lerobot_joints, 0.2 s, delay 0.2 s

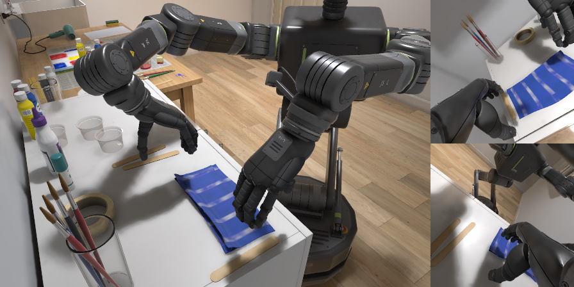R joints 125 32 -127 40 -35 112 52, 564 -345 94, 7 -7 -100, -70 71 -10, 80, tips 15 0 124, 21 95 126, 4 95 125, -13 95 122, -27 94 107. L joints 111 -13 -81 25 92 -70 -7, 667 -115 93, -6 7 -100, -70 71 9, 80, tips 15 1 124, 21 -94 125, 4 -95 125, -12 -95 122, -28 -96 107. Torso joints 169. Camera 1052 -94 482, -79 -22 -58, -25 97 -4
{"right_j1.pos": 124.5, "right_j2.pos": 31.9, "right_j3.pos": -127.2, "right_j4.pos": 39.7, "right_j5.pos": -34.9, "right_j6.pos": 111.8, "right_j7.pos": 52.0, "right_grip.pos": 83, "right_thumb_x.pos": 15.1, "right_thumb_y.pos": -0.5, "right_thumb_z.pos": 124.5, "right_index_x.pos": 21.0, "right_index_y.pos": 94.6, "right_index_z.pos": 125.6, "right_middle_x.pos": 4.4, "right_middle_y.pos": 94.5, "right_middle_z.pos": 125.2, "right_ring_x.pos": -12.5, "right_ring_y.pos": 94.8, "right_ring_z.pos": 121.6, "right_little_x.pos": -27.3, "right_little_y.pos": 94.3, "right_little_z.pos": 107.3, "left_j1.pos": 110.8, "left_j2.pos": -13.1, "left_j3.pos": -80.9, "left_j4.pos": 25.3, "left_j5.pos": 91.7, "left_j6.pos": -70.3, "left_j7.pos": -6.9, "left_grip.pos": 83, "left_thumb_x.pos": 14.6, "left_thumb_y.pos": 0.5, "left_thumb_z.pos": 124.1, "left_index_x.pos": 21.1, "left_index_y.pos": -94.1, "left_index_z.pos": 125.3, "left_middle_x.pos": 4.1, "left_middle_y.pos": -94.7, "left_middle_z.pos": 125.1, "left_ring_x.pos": -12.4, "left_ring_y.pos": -94.9, "left_ring_z.pos": 121.6, "left_little_x.pos": -27.6, "left_little_y.pos": -95.8, "left_little_z.pos": 106.7, "t1.pos": 169.4}

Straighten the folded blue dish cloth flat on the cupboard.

{"right_j1.pos": 132.3, "right_j2.pos": 37.6, "right_j3.pos": -126.5, "right_j4.pos": 54.4, "right_j5.pos": -34.4, "right_j6.pos": 109.4, "right_j7.pos": 60.1, "right_grip.pos": 83, "right_thumb_x.pos": 15.1, "right_thumb_y.pos": -0.4, "right_thumb_z.pos": 124.5, "right_index_x.pos": 21.0, "right_index_y.pos": 94.2, "right_index_z.pos": 125.6, "right_middle_x.pos": 4.5, "right_middle_y.pos": 94.5, "right_middle_z.pos": 125.1, "right_ring_x.pos": -12.5, "right_ring_y.pos": 95.3, "right_ring_z.pos": 121.4, "right_little_x.pos": -27.5, "right_little_y.pos": 96.0, "right_little_z.pos": 107.1, "left_j1.pos": 113.4, "left_j2.pos": -6.2, "left_j3.pos": -80.2, "left_j4.pos": 34.3, "left_j5.pos": 92.6, "left_j6.pos": -74.3, "left_j7.pos": -3.9, "left_grip.pos": 83, "left_thumb_x.pos": 14.7, "left_thumb_y.pos": 0.8, "left_thumb_z.pos": 124.2, "left_index_x.pos": 21.1, "left_index_y.pos": -94.4, "left_index_z.pos": 125.3, "left_middle_x.pos": 4.1, "left_middle_y.pos": -95.3, "left_middle_z.pos": 125.1, "left_ring_x.pos": -12.9, "left_ring_y.pos": -95.4, "left_ring_z.pos": 121.1, "left_little_x.pos": -27.5, "left_little_y.pos": -95.9, "left_little_z.pos": 106.8, "t1.pos": 169.2}
